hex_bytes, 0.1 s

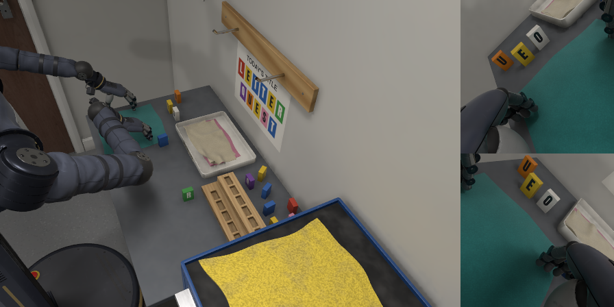R -331 983 1010, 0 100 0, 79 1 62, 88, tips 15 -5 125, 21 98 125, 4 99 126, -13 99 122, -27 95 107. L -420 983 1191, 0 100 0, -96 0 -29, 90, tips 15 5 125, 21 -100 125, 4 -100 125, -13 -100 121, -28 -99 105. Base. Camera 1011, 3 72 70, 100 -4 0

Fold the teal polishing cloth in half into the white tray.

7FF8028218008008001478008008008008008008008008008008008008008008008027FA81A800800800105800800800800800800800800800800800800800800800800800800
